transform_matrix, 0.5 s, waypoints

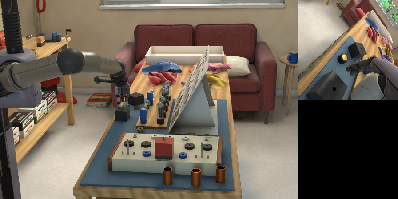R 431 145 82, 0 -1 -100, 8 100 0, 74, tips 12 -4 104, 20 82 106, 6 83 106, -8 34 55. Base. Camera 803 -1705 718, -13 94 -31, 99 13 -3
matrix: -0.997 0.083 0.002 0.431 0.083 0.997 -0.005 0.145 -0.002 -0.005 -1.000 0.082; gripper: 0.074; thumb: 0.012 -0.004 0.104; index: 0.020 0.082 0.106; middle: 0.006 0.083 0.106; ring: -0.008 0.034 0.055
base: 0.000 0.000 0.000

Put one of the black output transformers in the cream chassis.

matrix: -0.996 0.084 -0.001 0.434 0.084 0.996 0.002 0.146 0.001 0.002 -1.000 0.033; ring: -0.008 0.034 0.056
